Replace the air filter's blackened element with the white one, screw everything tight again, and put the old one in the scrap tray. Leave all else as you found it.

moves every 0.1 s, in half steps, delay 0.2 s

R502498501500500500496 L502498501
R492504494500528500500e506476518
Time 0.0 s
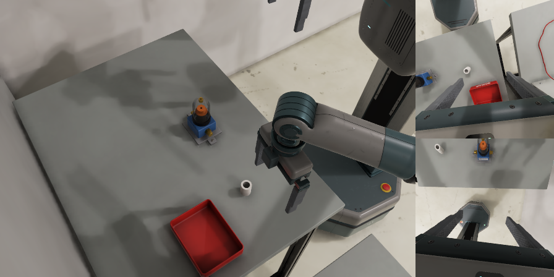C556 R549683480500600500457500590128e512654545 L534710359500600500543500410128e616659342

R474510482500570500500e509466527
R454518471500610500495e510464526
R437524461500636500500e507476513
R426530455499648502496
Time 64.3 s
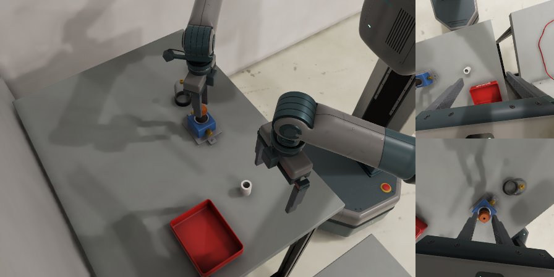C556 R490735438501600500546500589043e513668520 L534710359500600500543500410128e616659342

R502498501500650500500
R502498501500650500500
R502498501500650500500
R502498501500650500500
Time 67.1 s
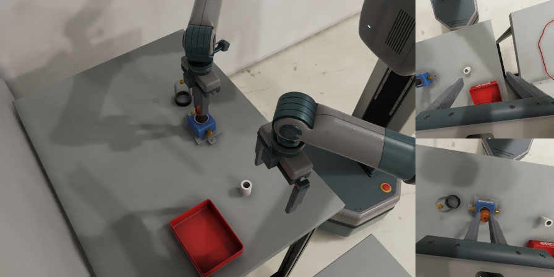C556 R490735437500600500553500415024e513665520 L534710359500600500543500410128e616659342

R502496504500350500500
R501496506500350500500
R501496506502352501500
R501496506500352500500
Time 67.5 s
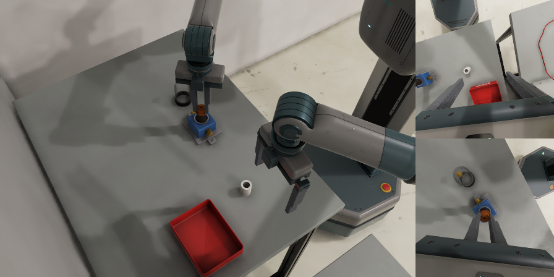C556 R490735437500600499600500493024e513666520 L534710359500600500543500410128e616659342

R499498504500352500500
R499498504500352500500
R499498504502352501500
R499498504500352500500
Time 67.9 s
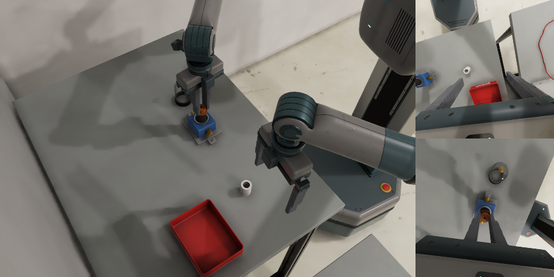C556 R490735437500600500572500569024e513667520 L534710359500600500543500410128e616659342

R499498504500352500500
R499496504500350500500
R499496504499350502500e501498496
R499496504499352502500
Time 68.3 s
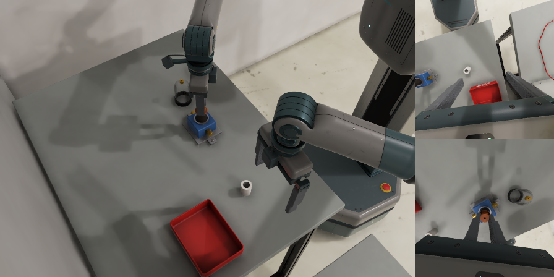C556 R490735437501600500497500600024e513668520 L534710359500600500543500410128e616659342

R499496504499356502500
R500496503499390502500
R500496503499434502500
hold
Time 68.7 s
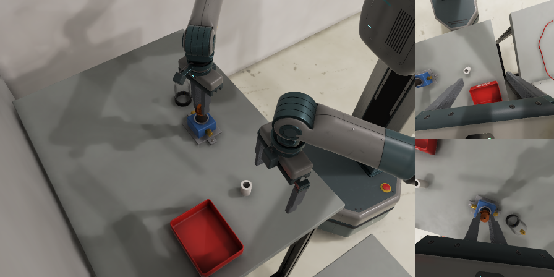C556 R490735437500600500424500565024e513668520 L534710359500600500543500410128e616659342

hold
R500496503500498500500
hold
hold
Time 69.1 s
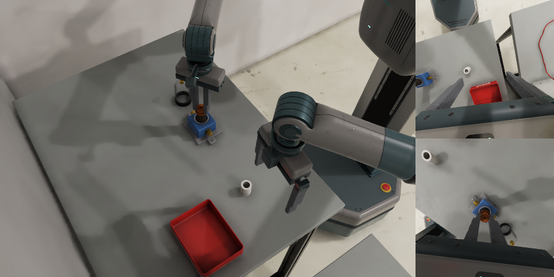C556 R490735437500600500409500541024e513668520 L534710359500600500543500410128e616659342

hold
R500496503500500500519
hold
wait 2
R503498502500518500500
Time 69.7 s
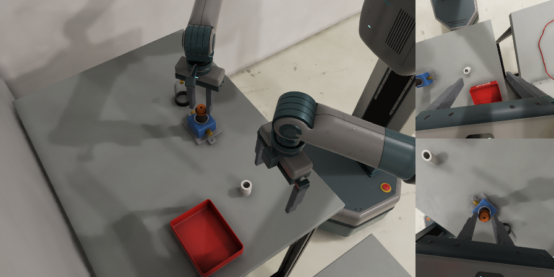C556 R489735438500600500409500541043e513668520 L534710359500600500543500410128e616659342

R503498502500560500500
R502500504499604502500
R500500503499634502500
R500500503500646500500
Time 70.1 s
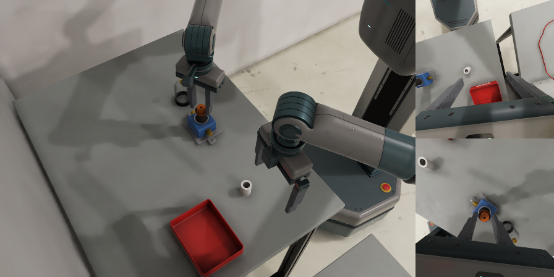C556 R489735438500600500413500550043e513668520 L534710359500600500543500410128e616659342

R502500501500650500500
R502500501500650500500
R502498501500650500500
R502496501500650500500
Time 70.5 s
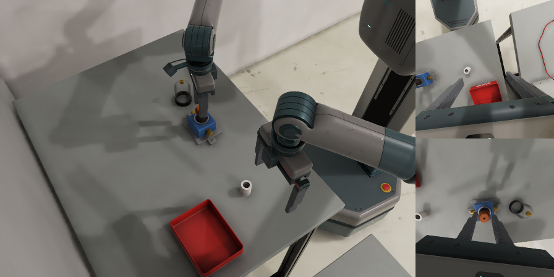C556 R489735438500600500483500599043e513668520 L534710359500600500543500410128e616659342

R502496501500650500500
R503496502500650500500e502490494
R503498502499650502500
R503498502499650502500
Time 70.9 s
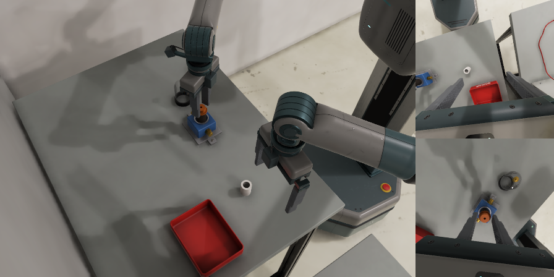C556 R490735437500600501562499578043e513667519 L534710359500600500543500410128e616659342

R502498504500650500500
R500498503500650500500
R500496503500650500500
R502498501499650502500
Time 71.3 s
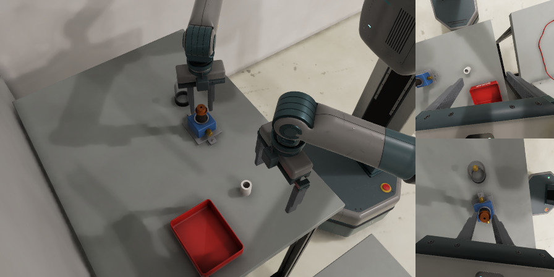C556 R490735437500600500599500516043e513665520 L534710359500600500543500410128e616659342

R503498502499650502500
R503498502500650500500
R503498502500650500500
R502498501500650500500
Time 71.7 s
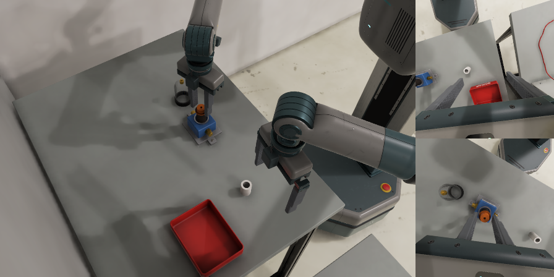C556 R490735437500600500570500429043e513665520 L534710359500600500543500410128e616659342

R502498501500650500500e503488492
R500498503500650500500
R502498504500640500500
R502498504500612500500
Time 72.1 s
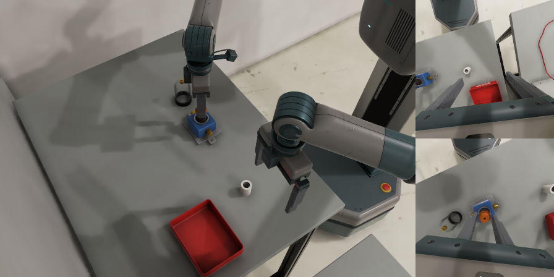C556 R490735437500600500494500400043e513663520 L534710359500600500543500410128e616659342

R502498501500578500471
R500496500500544500500
hold
hold
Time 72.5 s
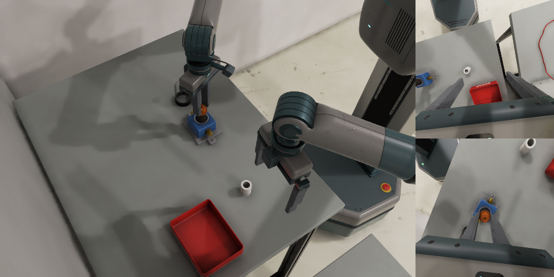C556 R490735437500600500438500422024e513661520 L534710359500600500543500410128e616659342

R502496501499488502500
R503496502499444502500
R503496502499400502500
R503498502500368500500
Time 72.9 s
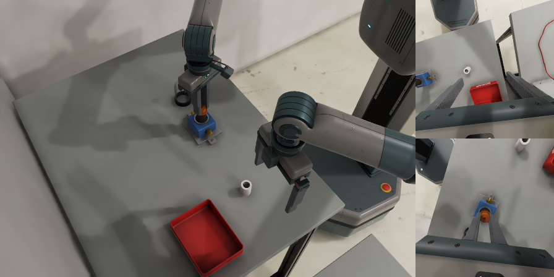C556 R490735437500600500436500423024e513661519 L534710359500600500543500410128e616659342

R503498502500356500500
R503498502500354500500
R503498502500352500500
R503498502500352500500
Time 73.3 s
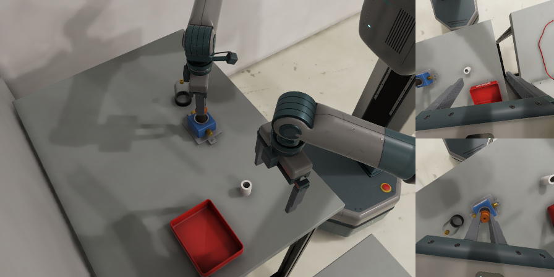C556 R490735437500600500502500400024e513663520 L534710359500600500543500410128e616659342

R503498502500352500500
R502498501500352500500
R502498501500352500500
R502498501500350500500
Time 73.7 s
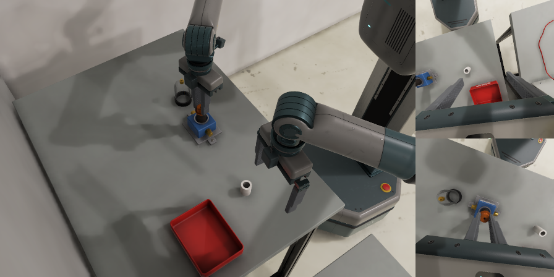C556 R490735437500600500575500434024e513665520 L534710359500600500543500410128e616659342

R502498501500350500500
R502498501500352500500e502502494
R500498503500352500500
R500498503500352500500
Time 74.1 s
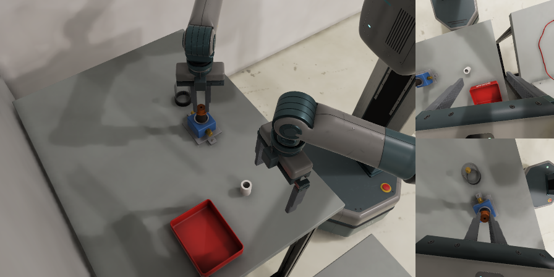C556 R490735437500600500599500512024e513666520 L534710359500600500543500410128e616659342

R503498502500352500500
R503498502500352500500
R503496502500352500500
R503496502500350500500
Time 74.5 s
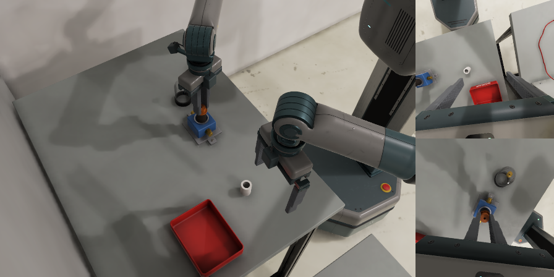C556 R490735437500600500558500581024e513666520 L534710359500600500543500410128e616659342

R502494504500350500500
R502492504500350500500
R502492504500352500500
R502492504500352500500
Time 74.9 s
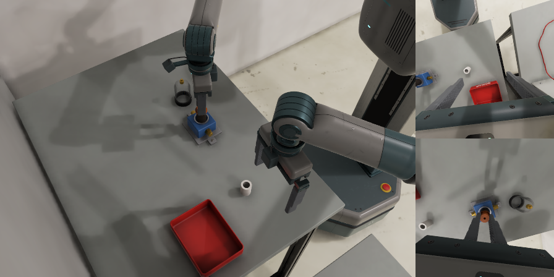C556 R490735437500600500479500598024e513668520 L533710359500600500543500410128e616659342

R502492504502366501500
R502492504502406501500
hold
R502494504
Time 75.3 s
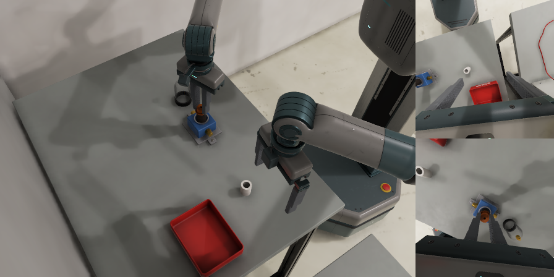C556 R490735437500600500420500560024e512669520 L534710359500600500543500410128e616659342

hold
hold
R498478509500510500500 L488500521501460498492
R497458520500520500500 L476502547504418495483e462492526
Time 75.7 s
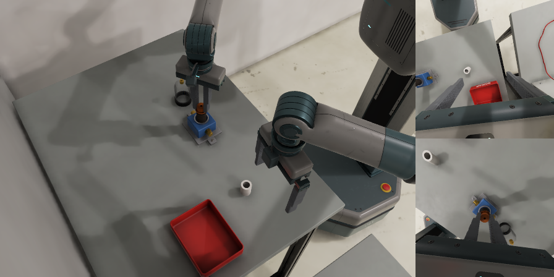C556 R490734438500600500409499541024e513668520 L534710359500600500543500410128e616659342

R488442551498528499500 L457506584505386494500e440474544
R479444585498532499500 L445510612507374495492e427474555
R470456619498534499500 L431512634507370495500e418482566
R464470640500534500500 L422512645507370498491
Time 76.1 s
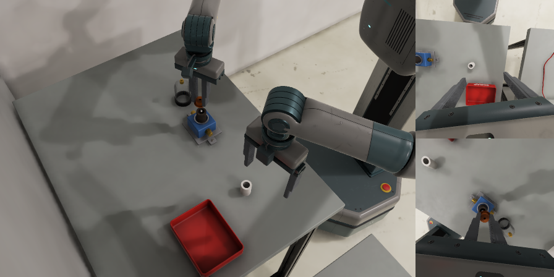C556 R488728441500600500414499550024e512666522 L529711366502600502577500436103e611657345

R461482650501534498500 L420512648508370499500
R462490656501534498500e504496628 L421514646509370502492
R461496660501534498500 L422516642509368505500
R463498661500534500500 L422514639508368506491
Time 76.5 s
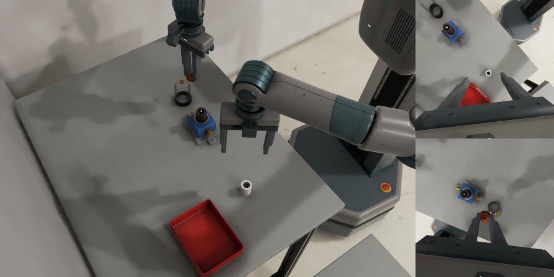C556 R482724463500600500425500566024e511663541 L516713389500600507600500504086e598654356

R463498654500534500500 L424512636508370506500
R466498641500532500500 L426512633507374508492
R471498612503532500500 L426518630505374509500e434488601
R480498581503532500500 L425528625504372511491
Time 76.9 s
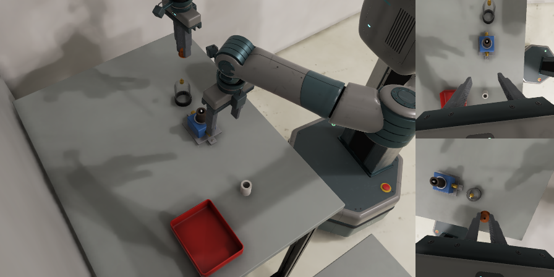C556 R475723489500600499439500579024e513663563 L503716412492599508571500570069e587654368

R490498548503524500500 L435546606503370512500
L449562585501370511495
L467564555500382510500
L484556530500400510500
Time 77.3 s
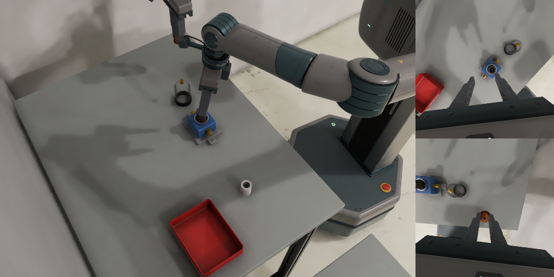C556 R471724502500600500452500588024e515664574 L491722432484599500507501600055e576652385

L496538512499434507500
L503524505
hold
L504504501499496502500
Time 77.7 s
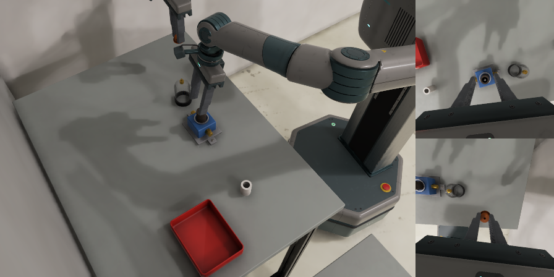C556 R471724503500600500453500588024e516664575 L487731437482598491456500590055e571654395

hold
hold
hold
hold
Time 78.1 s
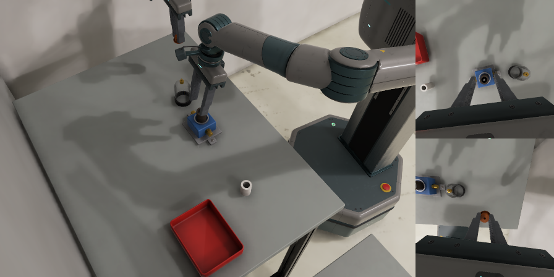C556 R471724503500600500453500588024e516664575 L487732437482598490453500588055e570655396

hold
R502498497 L504496498
R505496494 L507496498
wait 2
L504496498
hold
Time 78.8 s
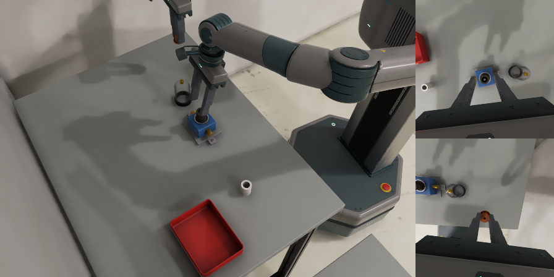C556 R471724502500600500453500588024e516664575 L488732437482598490453500588055e571654396

hold
L504518498
L505536497
L505550497
L504548498
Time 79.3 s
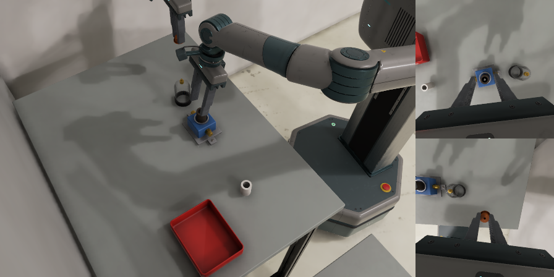C556 R471723502500600500453500588024e516664575 L488733437482598490453500588055e571654396

L504540498
L506528499
L504518498
L504510498
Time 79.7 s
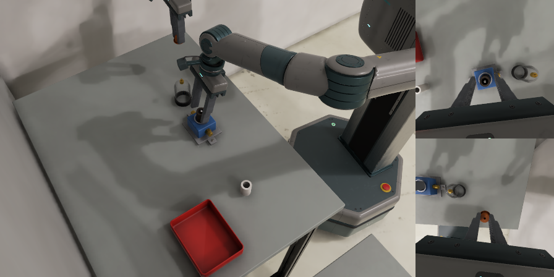C556 R471723502500600500453500588024e515664574 L488740437482598490453501588055e570659395

hold
L503502500
L503500500500500500468
hold
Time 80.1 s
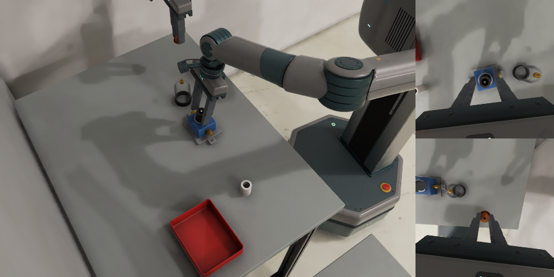C556 R471723502500600500453500588024e516664575 L488742437482598490453500588055e570660395

hold
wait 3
L504472498502500501490
L505444497
L505418494
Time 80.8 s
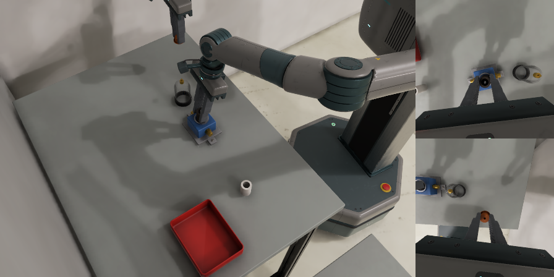C556 R471723502500600500453500588024e516664575 L488743437482598490453501588030e570661395

L505408484
L510416452
L514432414
L515454370
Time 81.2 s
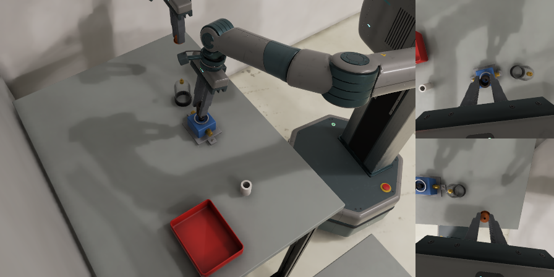C556 R471723502500600500453500588024e516664575 L488734436481598490453500589030e571655394

L516472340e547492415
L518488324
L521496321
L520498322498500499500
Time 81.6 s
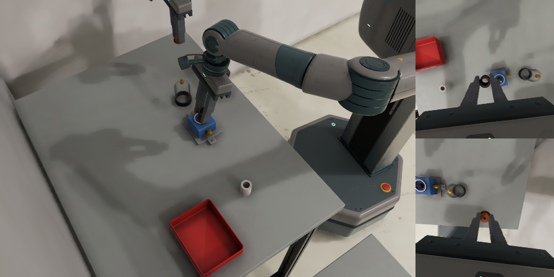C556 R471723502500600500453500588024e515664574 L490724419481598491454500589030e578651383

L520500322
R503498500 L518498324
L520498325
L520510328
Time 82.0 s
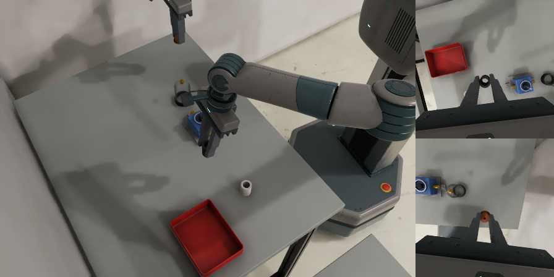C556 R471723502500600500453500588024e516664575 L493723390482598491454500589030e587652369

L521528334
L519560352
L516586378
L516612418
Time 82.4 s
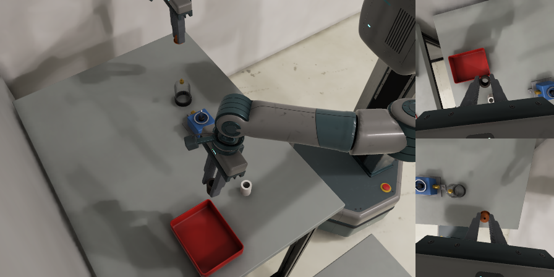C556 R471723502500600500453500588024e516664575 L496725362482598491454500589030e594656360

L513622454
L509612482
L507590495e491548505
L504558501
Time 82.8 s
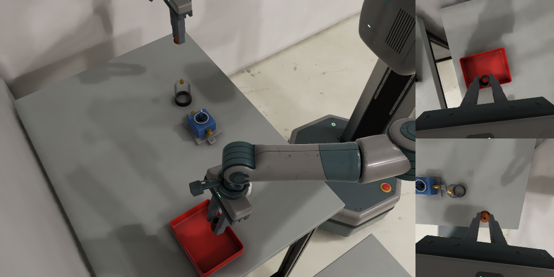C556 R471723502500600500453500588024e516664575 L498741346483598491454500589030e596666356

L503534502
hold
hold
hold
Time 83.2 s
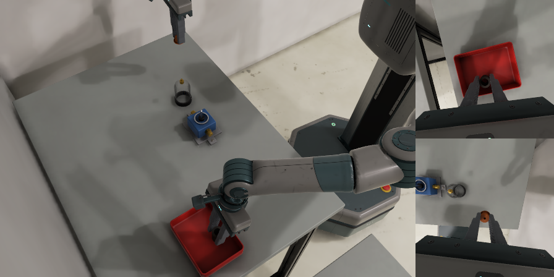C556 R471723502500600500453500588024e516664575 L499753345482598490454501589030e596672355

hold
hold
hold
L503500502
L502500504
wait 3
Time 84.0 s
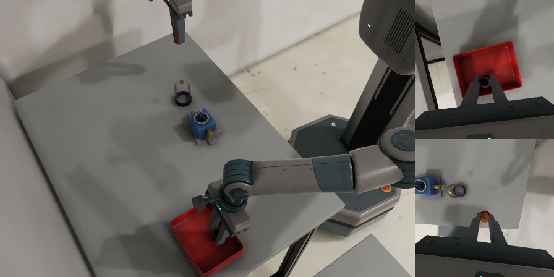C556 R471723502500600500453500588024e516664575 L498754345482598490453501588030e596672356

L504500501502500501518
hold
L503498500
L503496500500500500500
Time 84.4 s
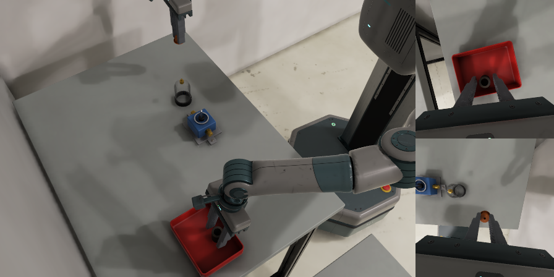C556 R471724502500600500453500588024e516664575 L498755345482598490453500589048e595673356

L503492500
L503472500
L505448504500500500505
L510428513502500497500
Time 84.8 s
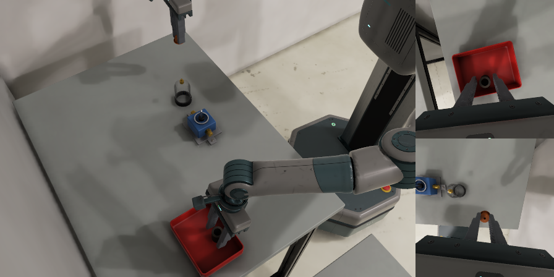C556 R471723502500600500453500588024e516664575 L498754345482598490453500589048e596673355

L521422532505500491500
L542434560505500487500
L561450591507500485500
L577472616507500485500
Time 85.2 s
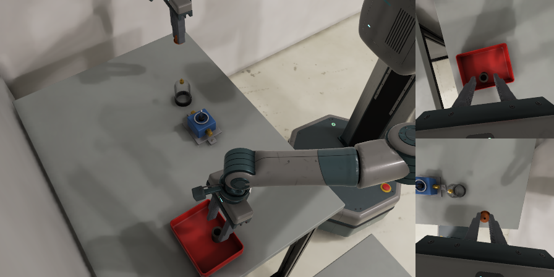C556 R471723502500600500453500588024e516664575 L499745347483598491453500589053e596667355

L585488628508500486504
L584502627508500486500
L578514612510500485500
L559522587508500486500e493500505
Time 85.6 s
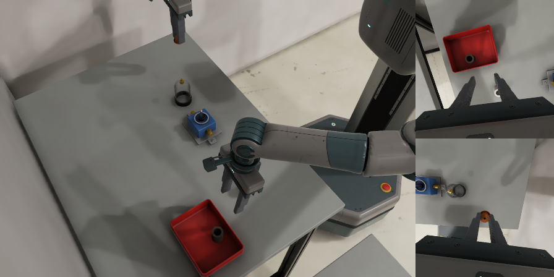C556 R471723502500600500453500588024e516664575 L511739366492600495453500589057e600661353

L541524558507500488500e488506509
L524522531505500491500
L513516515504500495504
hold
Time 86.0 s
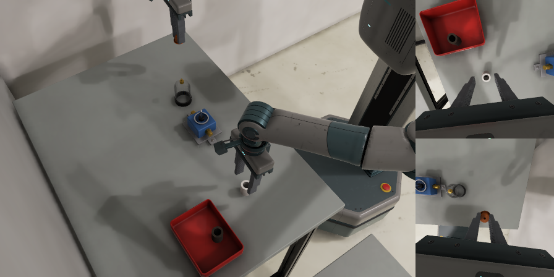C556 R471723502500600500453500588024e516664575 L520742379498600498454500589057e601660352

L503502502501500498497
L503500500
hold
hold
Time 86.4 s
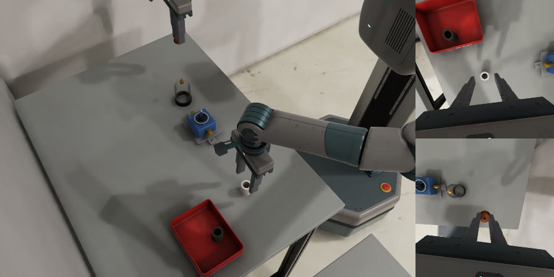C556 R471724502500600500453500588024e516664575 L521744381500600500453500589058e601661352

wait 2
L506516499
L507534501
L507548501
L504548501
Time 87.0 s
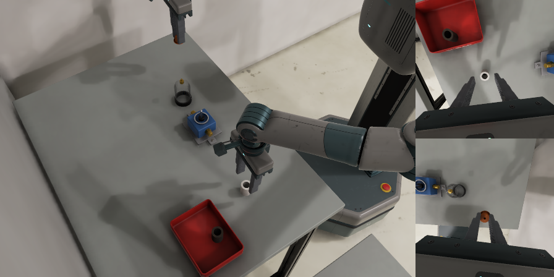C556 R471723502500600500453500588024e516664575 L521745381501600500454500589058e600662352

L503538500
L503528500
L501518498
L500510500
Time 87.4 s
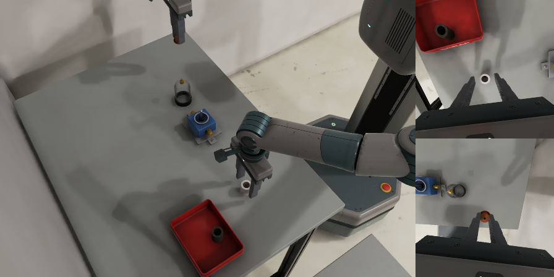C556 R471723502500600500453500588024e516664575 L521752381501600500454500589058e600666352

L500506500
hold
hold
L503498500500500500465
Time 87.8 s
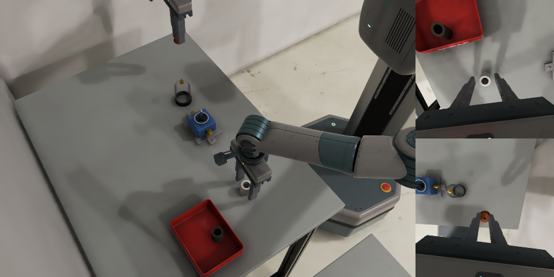C556 R471723502500600500453500588024e516664575 L521755381501600500454500589058e600667352

hold
hold
hold
hold
